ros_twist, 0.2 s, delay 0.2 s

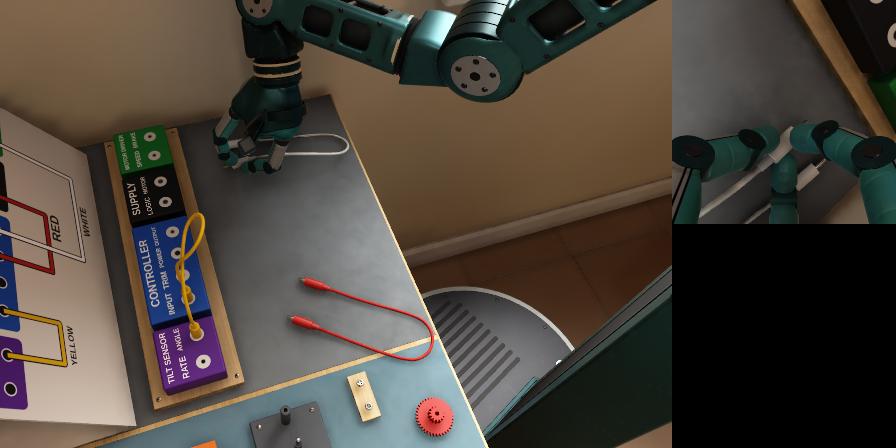R 452 245 47, 21 32 -93, 98 -5 20, 10, tips 0 -13 152, 12 7 152, -12 7 152. Base. Camera -5 544 757, 35 -39 -85, -68 -73 6

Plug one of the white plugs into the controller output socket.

twist: {linear: {x: -0.012, y: -0.018, z: 0.182}, angular: {x: 0.33, y: -0.13, z: -1.10}}
gripper: {position: 0.000}
thumb: {thumb_x: 0.000, thumb_y: 0.006, thumb_z: -0.006}
index: {index_x: -0.014, index_y: -0.006, index_z: -0.013}
middle: {middle_x: 0.011, middle_y: -0.005, middle_z: -0.010}
cmd_vel: {linear: {x: 0.000, y: 0.000}, angular: {z: 0.00}}
